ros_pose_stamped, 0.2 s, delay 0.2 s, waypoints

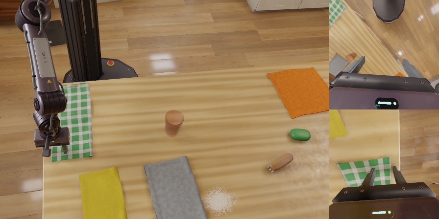R 398 -681 15, -1 -1 -100, -73 -68 2, 50. L 511 -33 430, 0 0 -100, 0 100 0, 110. Camera 960 -1002 1101, -26 53 -80, 83 55 10
right_pose: {position: {x: 0.3981, y: -0.6810, z: 0.0145}, orientation: {x: 0.917, y: -0.400, z: -0.004, w: 0.008}}
right_gripper: {position: 0.0499}
left_pose: {position: {x: 0.5111, y: -0.0328, z: 0.4303}, orientation: {x: -0.001, y: -1.000, z: -0.001, w: 0.000}}
left_gripper: {position: 0.1100}

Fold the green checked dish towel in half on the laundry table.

right_pose: {position: {x: 0.3996, y: -0.6787, z: 0.0139}, orientation: {x: 0.917, y: -0.399, z: -0.004, w: 0.009}}
right_gripper: {position: 0.0300}
left_pose: {position: {x: 0.5116, y: -0.0326, z: 0.4296}, orientation: {x: 0.000, y: -1.000, z: -0.001, w: 0.000}}
